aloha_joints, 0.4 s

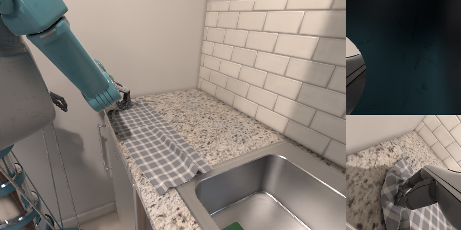R joints 31 9 -48 82 -10 -93 84, 489 -140 930, 0 0 -100, 75 -67 0, 0, tips 15 39 126, 22 54 126, 1 50 126. L joints -10 30 -48 132 -4 -57 19, 251 46 963, 14 -11 -98, -76 63 -18, 96, tips 15 12 123, 21 -106 124, 4 -106 125. Torso joints 476. Camera -243 -619 1324, 85 25 -46, 30 -95 5
[-0.171, 0.521, -0.835, 2.312, -0.062, -0.992, 0.328, 1.00, 0.015, 0.012, 0.123, 0.021, -0.106, 0.124, 0.004, -0.106, 0.125, 0.535, 0.163, -0.829, 1.434, -0.172, -1.616, 1.459, 0.00, 0.015, 0.039, 0.126, 0.022, 0.054, 0.126, 0.001, 0.050, 0.126, 0.476]

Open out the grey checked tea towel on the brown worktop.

[-0.171, 0.521, -0.835, 2.312, -0.062, -0.992, 0.328, 1.00, 0.015, 0.012, 0.123, 0.021, -0.106, 0.124, 0.004, -0.106, 0.125, 0.558, 0.182, -0.847, 1.521, -0.138, -1.639, 1.417, 0.00, 0.018, 0.073, 0.109, 0.019, 0.030, 0.116, 0.005, 0.039, 0.119, 0.476]
